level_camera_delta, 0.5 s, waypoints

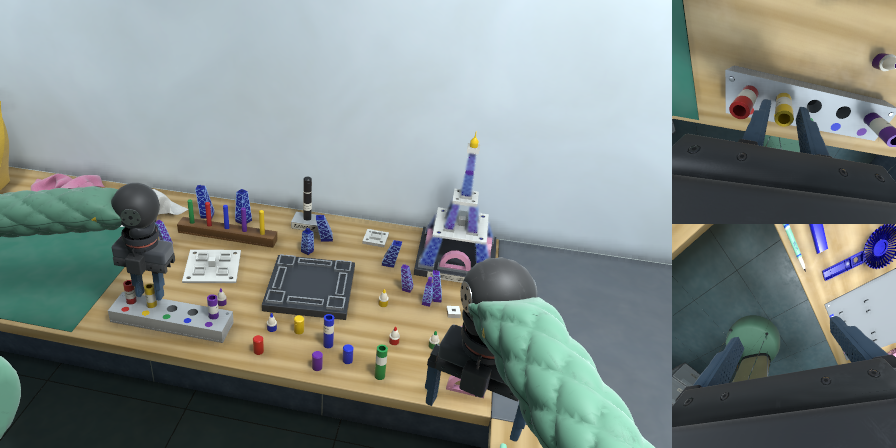R 209 718 624, 0 100 0, 88 0 -48, 110. L -359 897 1080, 0 100 0, 97 0 -22, 33. Base. Camera 1767, 2 55 83, 100 -3 0

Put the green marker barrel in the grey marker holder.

R500500500 L546424484500500500501 B500500500
